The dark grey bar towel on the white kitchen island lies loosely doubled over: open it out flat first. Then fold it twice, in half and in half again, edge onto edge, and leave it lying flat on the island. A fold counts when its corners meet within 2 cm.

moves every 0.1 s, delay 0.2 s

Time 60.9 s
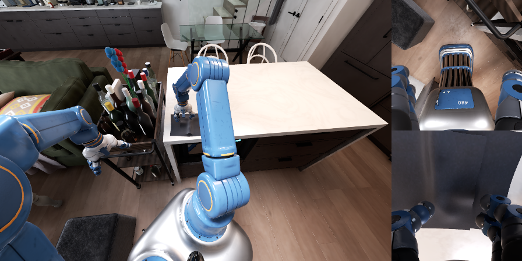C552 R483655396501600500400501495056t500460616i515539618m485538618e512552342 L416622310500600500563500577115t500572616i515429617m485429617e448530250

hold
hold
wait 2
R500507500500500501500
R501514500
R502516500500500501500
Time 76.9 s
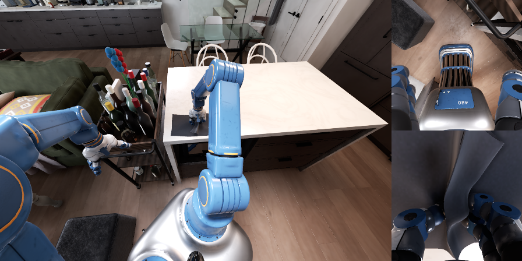C552 R504665396496600499400496500014t500481615i515519618m485517618e524556345 L416622310500600500563500577115t500572616i515429617m485429617e448530250

R505505499t500505500i500493502m500499498
R505504499t500505500i500491501
R504504499t500506500i500492499m500501498
Rt500506500
Rt500503499i500497499m500499500
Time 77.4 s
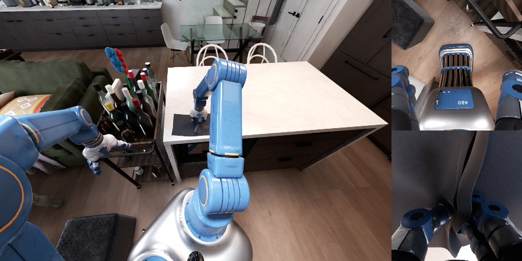C552 R506665397494600500400494499004t500485616i515513621m485511620e526555345 L416622310500600500563500577115t500572616i515429617m485429617e448530250

R501504500t500505497i500493497m500494500
Rt500508494i500489495m500490498
Rt500510493i500488494m500489496
hold
Rm500492496
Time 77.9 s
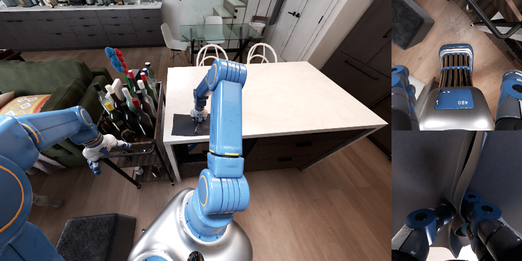C552 R506664397495600500400495500000t500488617i515510621m485510620e526556345 L416622310500600500563500577115t500572616i515429617m485429617e448530250

hold
hold
hold
R502495499500499498500
R503486499500498497500
R504476500500498496500
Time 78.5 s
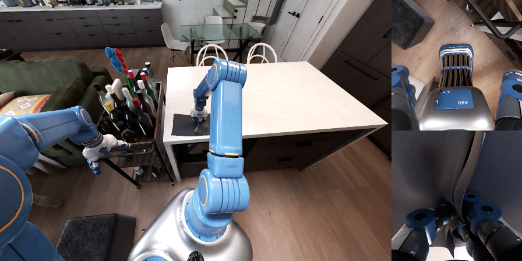C552 R506664397495600499400495499000t500488616i516510621m485508620e526556345 L416622310500600500563500577115t500572616i515429617m485429617e448530250

R506471500500498496500
R510471501500498498500
R512475501
R508485500
hold
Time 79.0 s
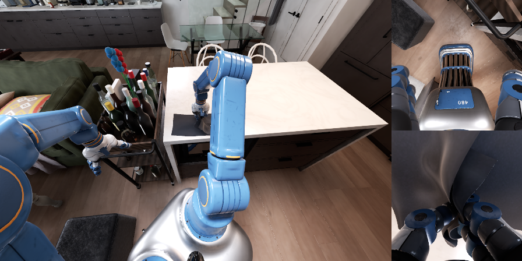C552 R510651397500600500400500496000t500490615i516508619m484508620e526548340 L416622310500600500563500577115t500572616i515429617m485429617e448530250

R500500500
hold
hold
hold
hold
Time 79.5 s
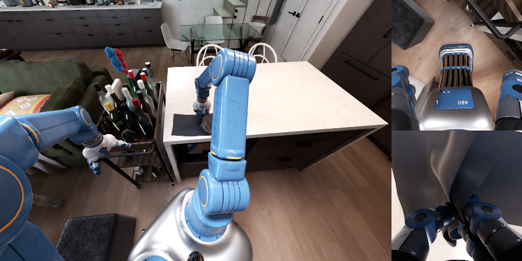C552 R511649397500600499400500496000t500490615i516508619m484508620e528546338 L416622310500600500563500577115t500572616i515429617m485429617e448530250

hold
hold
hold
R513487501
R527476502500499500500
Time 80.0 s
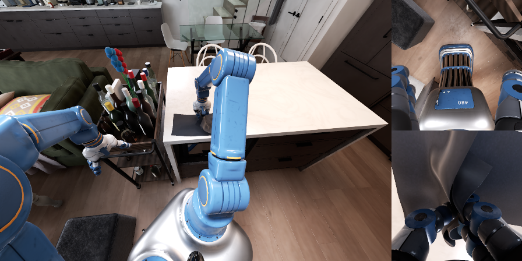C552 R511649397500600499400500496000t500490615i516508619m484508620e528547338 L416622310500600500563500577115t500572616i515429617m485429617e448530250

R537474503500498500500
R542478504
R546485505500499500500
R548493505
R549498504
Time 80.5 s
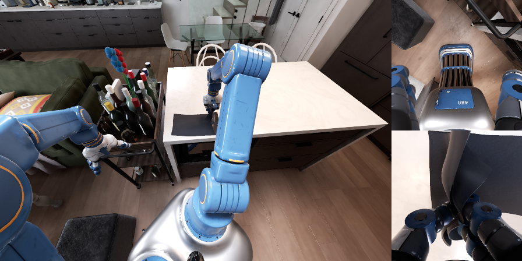C552 R528638399500600500400500494000t500490615i516508619m484508620e534542334 L416622310500600500563500577115t500572616i515429617m485429617e448530250

R549501504
R548509504
R545517504
R543522504500499499500
R541523504
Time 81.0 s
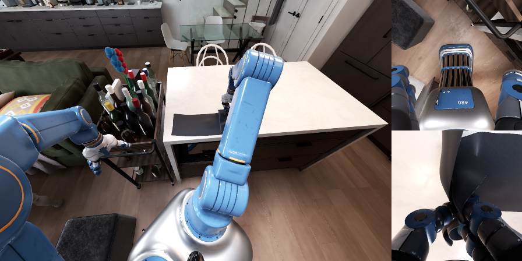C552 R554640401500600499400500493000t500490615i516508619m484508620e543546334 L416622310500600500563500577115t500572616i515429617m485429617e448530250

R536521503
R531519503
R527518503
R525518502
R525517502
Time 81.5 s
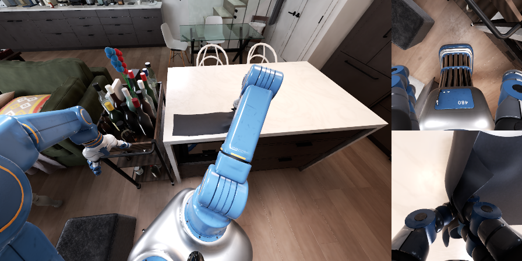C552 R574651403500600499400500492000t500490615i516508619m484508620e552558339 L416622310500600500563500577115t500572616i515429617m485429617e448530250

R524516502
R519514502
R515511501
R508506500
hold
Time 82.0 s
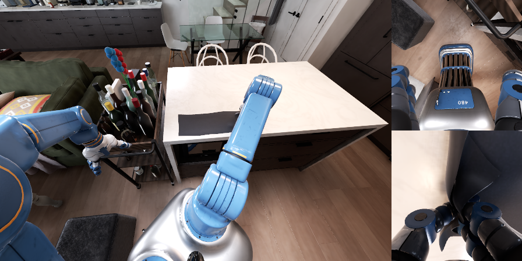C552 R586660404500600499400500492000t500490615i516508619m484508619e558569342 L416622310500600500563500577115t500572616i515429617m485429617e448530250

R500500500
hold
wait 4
Rt500506496i499494497m500494497
Rt500496499i499504500m500504500
Rt500484501i499513499m500513499
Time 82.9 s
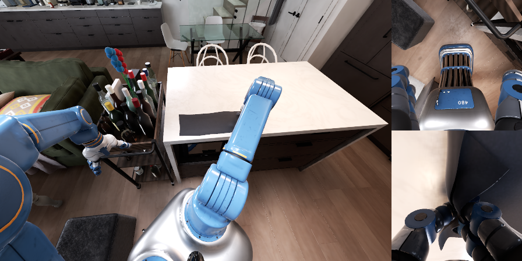C552 R588661404501600499400501492000t500490615i516508619m484508620e559571342 L416622310500600500563500577115t500572616i515429617m485429617e448530250

Rt500481501i499521499m501521499
Rt500484501i499521499m501521499
Rt500488500i500515500m500515500
Ri500510499m500510499
hold
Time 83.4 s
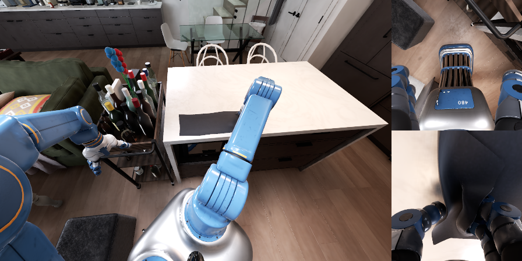C552 R588661404501600499400501492027t500473616i515523618m485523618e559571342 L416622310500600500563500577115t500572616i515429617m485429617e448530250

hold
hold
hold
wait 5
R500497500
R500490500500499500500
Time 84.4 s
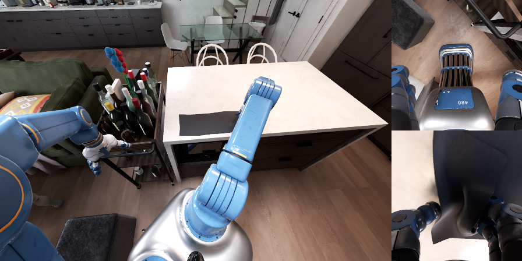C552 R588661404501600499400501492040t500468616i515530617m485530617e559571342 L416622310500600500563500577115t500572616i515429617m485429617e448530250

R499483500
R497478499500499500500
R493475498500499501500
R491473499
R492478499
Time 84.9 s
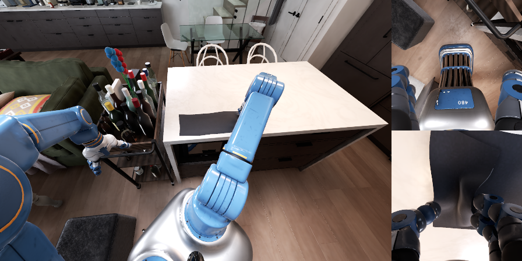C552 R587653404501600500400501491040t500468616i515530617m485530617e558567341 L416622310500600500563500577115t500572616i515429617m485429617e448530250

R496489499
R499498500
hold
hold
R490504498500500499500t500505500i500495500m500495500
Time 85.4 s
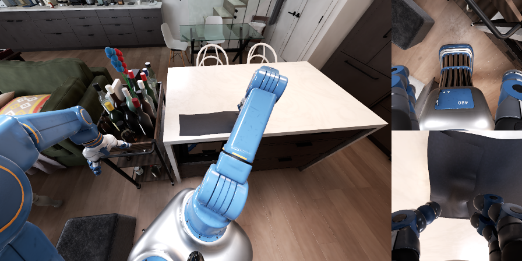C552 R584646404500600500400500491040t500468616i515531617m485530617e556561339 L416622310500600500563500577115t500572616i515429617m485429617e448530250

R480510495500500498500t500510500i500489500m500489500
R472514494500500498500t500512500i500488500m500488500
R468517493500500498500t500503500i500499500m500499500
R472519494501500498500t500504498i500496498m500496498
R480520495500500498500t500503500i500496500m500496500
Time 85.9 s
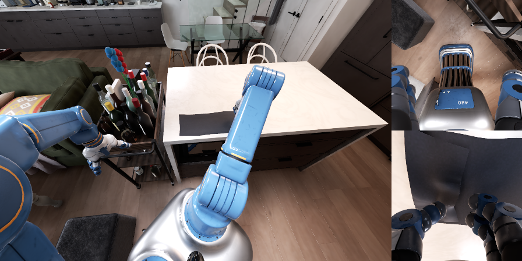C552 R575651402503600500400503491023t500476616i515522618m485522618e553558339 L416622310500600500563500577115t500572616i515429617m485429617e448530250

R489519497500500499500t500503499i500496499m500496499
R496517499t500505498i500495498m500495498
R500510499t500501501i500498500m500498500
Rt500500501i500499500m500499500
Rt500502499i500498499m500498499
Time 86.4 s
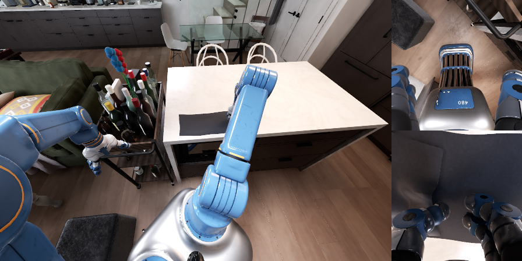C552 R567661400505600500401505491016t500480614i515519616m485518616e549559341 L416622310500600500563500577115t500572616i515429617m485429617e448530250

Rt500501501i500499501m500499501
Rt500502499i500499500m500499500
R501504500t500504498i500497499m500497499
R500509500t500499500i500501500m500501500
R500510500t500499501i500500501m500501500
R501507500i500501501m500501501
